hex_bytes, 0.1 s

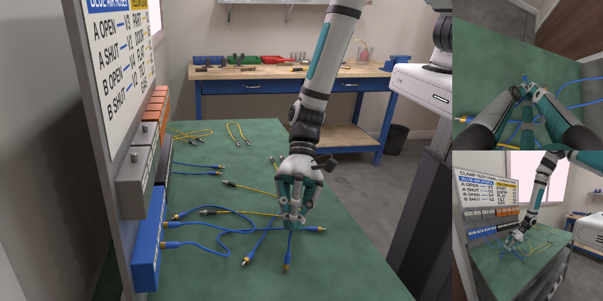R 150 421 498, -18 73 -65, -85 21 48, 0, tips 0 -6 149, 8 -1 151, 4 8 151, -5 7 150, -8 -3 146. Base. Camera 520, 0 45 90, 100 -1 0

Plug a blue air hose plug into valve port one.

7948297F27FA7CA7F5AD4800800800800800800800800800800800800800800800800800800
